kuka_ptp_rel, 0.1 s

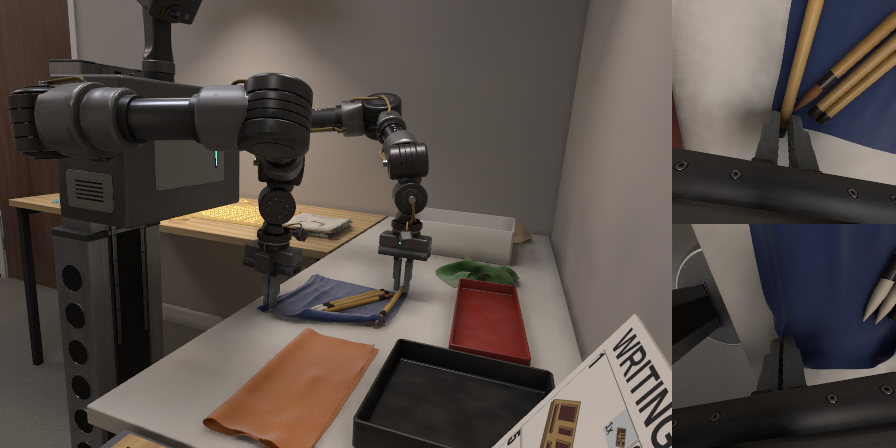R joints 96 -6 -110 119 -67 -3 123, 327 0 795, -5 0 -100, 100 0 -5, 2. L joints 100 22 -120 92 -64 8 69, 555 204 806, 0 0 -100, -100 0 0, 11. Torso joints 654. Base. Camera 769 -762 1161, -36 91 -22, 92 38 5

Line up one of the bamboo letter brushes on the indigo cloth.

R: PTP_REL {A1 0.14, A2 -0.27, A3 -0.09, A4 -0.15, A5 0.09, A6 0.36, A7 -0.13}
R: GRIP(17.0)
L: GRIP(6.1)
